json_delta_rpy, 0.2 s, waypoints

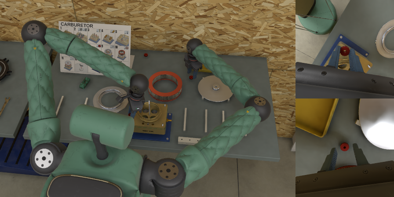R 884 -249 37, 0 0 -100, -72 -69 0, 42. L 438 -5 161, -10 20 -97, 90 44 0, 24. Base. Camera -575 -334 1512, 63 15 -76, 21 -98 -2

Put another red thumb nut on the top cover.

{"right": {"position": {"x": -0.4, "y": 0.2, "z": 0.5}}, "left": {"position": {"x": -0.7, "y": -59.4, "z": 12.7}, "rotation": {"roll": 0.1, "pitch": 0.1, "yaw": -14.0}, "grip": 0.00}}
